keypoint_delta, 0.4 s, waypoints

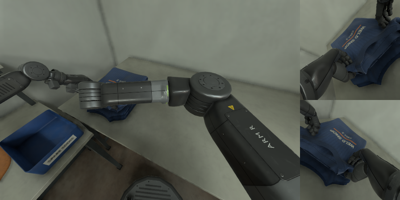R -163 376 323, -9 99 11, 27 -9 96, 30, tips 15 25 125, 21 69 125, 4 69 125, -13 69 122, -28 71 109. L -344 383 413, 6 100 7, -65 9 -75, 30, tips 15 -24 124, 21 -69 125, 4 -69 125, -13 -70 122, -28 -72 110. Base. Head 5 38. Camera 466, -1 73 68, 100 1 0

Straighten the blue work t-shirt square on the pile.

R499500495497500493502497511t500495500i500506500m500505500r500506500l500506500 L497502497492502492507500508t500506500i499491501m500495500r500494500l500494500 B500500500
